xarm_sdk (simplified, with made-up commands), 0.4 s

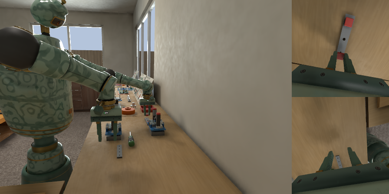R 378 -308 927, 0 0 -100, -100 -4 0, 45. L 602 313 831, 1 0 -100, -100 -6 0, 21. Base. Camera 455 -958 1216, 11 97 -20, 99 -11 1
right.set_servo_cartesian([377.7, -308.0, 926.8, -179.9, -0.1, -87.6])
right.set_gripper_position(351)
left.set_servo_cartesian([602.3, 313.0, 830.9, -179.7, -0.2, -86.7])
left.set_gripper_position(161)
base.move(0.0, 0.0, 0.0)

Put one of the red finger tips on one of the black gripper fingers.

right.set_servo_cartesian([377.3, -308.1, 926.9, -179.8, -0.1, -87.7])
left.set_servo_cartesian([560.7, 272.0, 925.1, -180.1, 0.0, -87.1])
left.set_gripper_position(76)
base.move(0.1, 0.0, 0.0)
